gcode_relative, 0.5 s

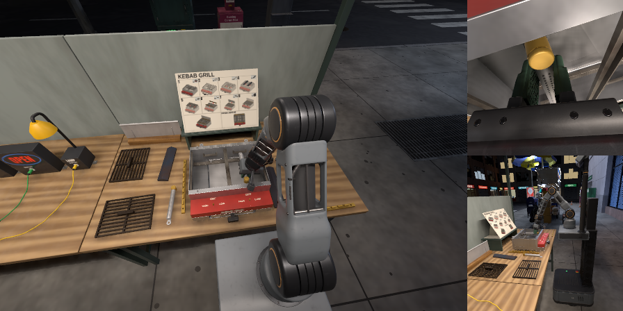R 465 34 119, 21 20 -96, 1 98 20, 21. Base. Head -8 50. Camera 16 156 802, 64 -9 -77, -14 -99 0

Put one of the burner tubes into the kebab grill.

G91 G1 X0.0 Y-1.1 Z-10.8 A0.0 B0.0 C0.0 S0.0
